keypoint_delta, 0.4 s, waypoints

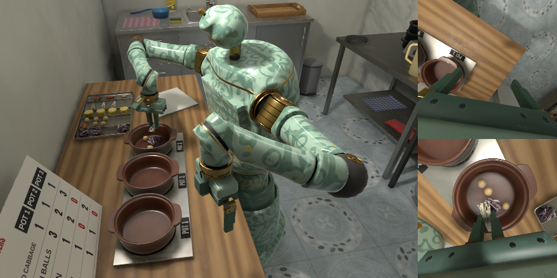R -233 669 997, 0 100 1, -97 -1 23, 15. L 11 541 455, 0 100 0, 45 0 -89, 110. Base. Camera 794, -1 60 80, 100 1 0

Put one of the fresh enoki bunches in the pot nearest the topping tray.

R521556467496499498506499497 L500500500500500500500500500 B500500500
